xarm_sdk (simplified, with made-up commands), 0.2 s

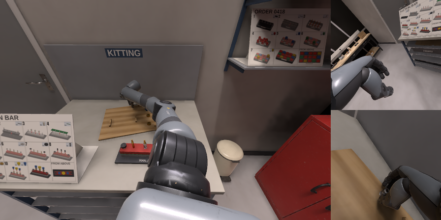R 504 -794 886, 0 0 -100, 67 -74 0, 28, tips 17 25 123, 26 69 125, 6 69 125, -13 40 66. L 450 300 1128, 0 0 -100, -96 29 0, 32, tips 17 -22 124, 26 -71 124, 6 -71 124, -13 -40 67. Base. Head -77 36. Camera 70 -86 1416, 18 -78 -59, -98 -22 0
right.set_servo_cartesian([503.9, -794.2, 886.2, 179.8, 0.0, 41.9])
right.set_gripper_position(246)
right.move_thumb(17.1, 24.9, 123.3)
right.move_index(25.6, 69.4, 124.9)
right.move_middle(5.6, 69.0, 124.8)
right.move_ring(-13.1, 40.0, 66.5)
left.set_servo_cartesian([450.4, 299.9, 1128.4, -179.9, -0.2, -106.9])
left.set_gripper_position(285)
left.move_thumb(16.6, -22.2, 123.6)
left.move_index(25.7, -70.8, 124.3)
left.move_middle(5.6, -71.2, 124.1)
left.move_ring(-13.1, -40.0, 66.7)
base.move(0.0, 0.0, 0.0)
head.move(-77.3, 36.5)

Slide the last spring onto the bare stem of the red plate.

right.set_servo_cartesian([504.0, -794.0, 886.8, 179.7, 0.0, 41.9])
right.set_gripper_position(212)
right.move_thumb(17.1, 27.9, 123.3)
right.move_index(25.6, 65.4, 124.9)
right.move_middle(5.6, 66.0, 124.8)
right.move_ring(-13.1, 40.0, 66.6)
left.set_servo_cartesian([450.2, 300.4, 1128.4, -179.8, -0.2, -106.9])
left.set_gripper_position(284)
left.move_thumb(16.8, -22.0, 123.6)
left.move_index(26.0, -70.7, 124.3)
left.move_middle(5.6, -71.0, 124.1)
left.move_ring(-13.2, -40.1, 65.9)
